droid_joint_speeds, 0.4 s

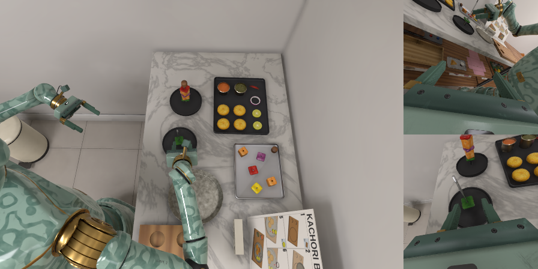R joints 9 60 -14 127 64 -55 -153, 483 -266 93, 68 40 -61, 50 -87 -1, 49. L joints 29 51 -37 101 -78 72 -78, 415 149 68, -3 -94 -33, -92 -10 39, 110. Torso joints 315. Base. Camera 183 -487 1039, 36 16 -92, 43 -90 1

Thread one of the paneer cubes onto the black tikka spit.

[-0.06, -0.09, 0.23, -0.07, -0.32, -0.33, 0.65, 0.57, 0.00, 0.00, 0.00, 0.00, 0.00, 0.00, -0.01, 0.00, 0.002, 0.000, 0.000, 0.000]
